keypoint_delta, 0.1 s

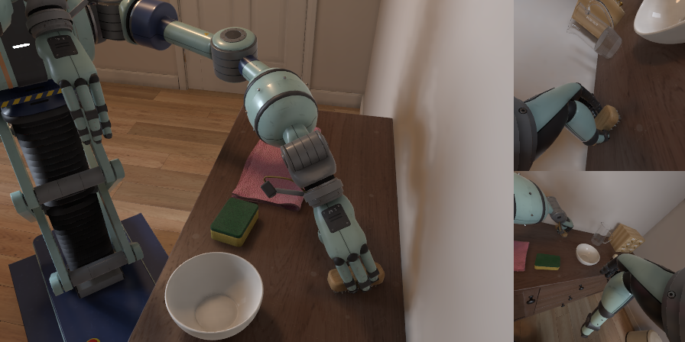R -272 373 627, 0 100 0, 54 0 -84, 96, tips 15 -12 123, 21 106 124, 4 106 125, -13 107 122. L 159 587 471, 37 93 -3, -19 11 98, 31, tips 16 -23 124, 21 -69 125, 4 -69 125, -13 -65 122. Camera 1418, 0 61 79, 100 0 0

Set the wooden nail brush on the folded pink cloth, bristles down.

R500500500 L497471510503498485497501514t501483496i500510498m500506498r500502500
